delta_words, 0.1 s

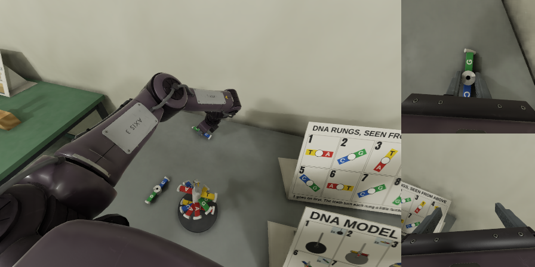R 797 164 36, 8 20 98, 90 -43 1, 110. L 4 601 574, -34 89 30, 65 0 76, 27. Base. Head 26 47. Camera 620, 0 73 68, 100 0 0

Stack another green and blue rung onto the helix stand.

R right 0 tipaway 0 L up 15 tipaway 0 close 27 B500500500 E500500
